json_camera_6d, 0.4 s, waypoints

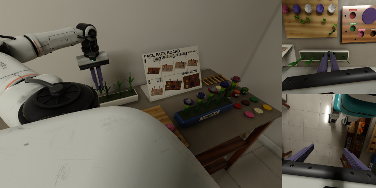R 305 273 29, 0 78 63, -36 -59 72, 128. L -212 -40 699, 1 78 63, -87 32 -39, 11. Base. Head 69 39. Camera 604, 0 -78 -63
{"right": {"position": [0.305, 0.273, 0.029], "rotation": [-0.933, 0.228, -0.280, -0.361, -0.588, 0.724], "gripper": 0.128}, "left": {"position": [-0.212, -0.040, 0.699], "rotation": [0.498, 0.541, -0.678, -0.867, 0.316, -0.385], "gripper": 0.011}, "base": [0.000, 0.000, 0.000], "head": [1.201, 0.680]}

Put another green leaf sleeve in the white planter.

{"right": {"position": [0.305, 0.273, 0.028], "rotation": [-0.933, 0.227, -0.281, -0.361, -0.588, 0.724], "gripper": 0.128}, "left": {"position": [-0.262, -0.103, 0.706], "rotation": [0.296, 0.604, -0.740, -0.955, 0.183, -0.233], "gripper": 0.000}, "base": [0.000, 0.000, 0.000], "head": [1.201, 0.680]}
